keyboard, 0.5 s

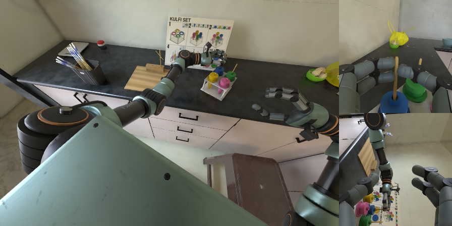R 311 293 236, -85 0 53, 0 -100 0, 52, tips 0 -35 146, 12 34 147, -12 34 147. L 313 362 598, 100 0 6, 6 0 -100, 1, tips 0 10 130, 12 -8 131, -12 -7 130. Base. Head 32 57. Camera 544, 0 84 54, 100 0 0

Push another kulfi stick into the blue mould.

L> f13 x1
